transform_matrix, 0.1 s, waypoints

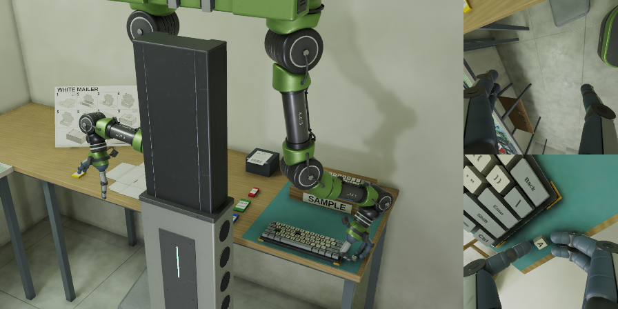R 284 -409 804, 0 0 -100, 84 -54 0, 27, tips 0 -22 129, 12 22 130, -12 22 130. L 47 524 977, -4 36 -93, -27 -90 -33, 126, tips 0 75 145, 12 -74 147, -12 -74 147. Base. Camera -1126 -686 1933, 78 42 -47, 47 -88 0
right matrix: 0.536 0.844 -0.001 0.284 0.844 -0.536 -0.001 -0.409 -0.001 0.000 -1.000 0.804; gripper: 0.027; thumb: 0.000 -0.022 0.129; index: 0.012 0.022 0.130; middle: -0.012 0.022 0.130
left matrix: 0.961 -0.274 -0.036 0.047 -0.243 -0.902 0.357 0.524 -0.131 -0.334 -0.933 0.977; gripper: 0.126; thumb: 0.000 0.075 0.145; index: 0.012 -0.074 0.147; middle: -0.012 -0.074 0.147
base: 0.000 0.000 0.000

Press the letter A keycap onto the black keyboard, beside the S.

right matrix: 0.536 0.844 0.002 0.284 0.844 -0.536 -0.002 -0.409 0.000 0.002 -1.000 0.805; gripper: 0.018; thumb: 0.000 -0.018 0.129; index: 0.012 0.017 0.131; middle: -0.012 0.017 0.131
left matrix: 0.958 -0.283 -0.032 0.047 -0.254 -0.900 0.354 0.524 -0.129 -0.331 -0.935 0.976
